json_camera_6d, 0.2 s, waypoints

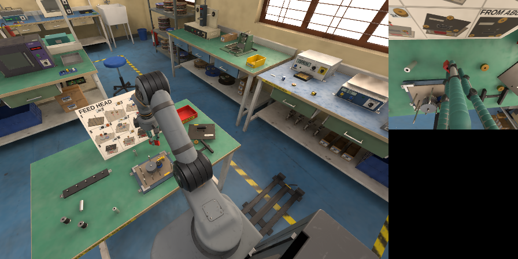R -234 66 920, 0 69 73, 19 -71 68, 23. Base. Camera 762, 0 -69 -72
{"arm": {"position": [-0.234, 0.066, 0.920], "rotation": [-0.981, -0.140, 0.132, 0.192, -0.712, 0.675], "gripper": 0.023}, "base": [0.000, 0.000, 0.000]}

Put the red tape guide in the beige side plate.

{"arm": {"position": [-0.231, 0.051, 0.880], "rotation": [-0.994, -0.079, 0.072, 0.107, -0.716, 0.689], "gripper": 0.015}, "base": [0.000, 0.000, 0.000]}
